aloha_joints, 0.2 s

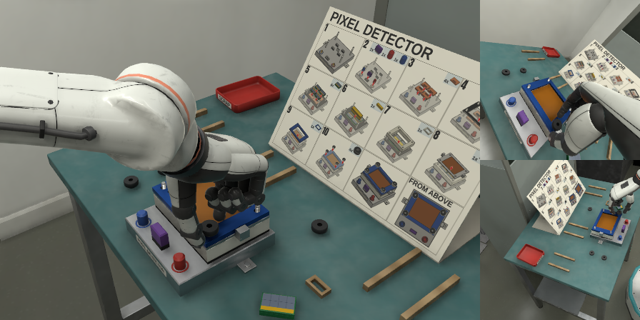R joints 32 -20 127 17 58 -75, 456 -124 97, -1 1 -100, 98 18 -1, 22, tips 22 36 177, 22 97 178, 9 62 105, -14 57 94, -31 55 84. Torso joints 355. Base. Camera 68 -517 611, 61 52 -59, 64 -77 -2
[0.565, -0.345, 2.212, 0.299, 1.016, -1.302, 0.16, 0.022, 0.036, 0.177, 0.022, 0.097, 0.178, 0.009, 0.062, 0.105, -0.014, 0.057, 0.094, -0.031, 0.055, 0.084, 0.355, 0.000, 0.000, 0.000]

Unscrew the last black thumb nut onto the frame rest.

[0.492, -0.419, 2.270, 0.182, 0.858, -0.911, 0.16, 0.022, 0.036, 0.177, 0.022, 0.096, 0.178, 0.009, 0.061, 0.105, -0.014, 0.057, 0.094, -0.030, 0.056, 0.083, 0.355, 0.000, 0.000, 0.001]
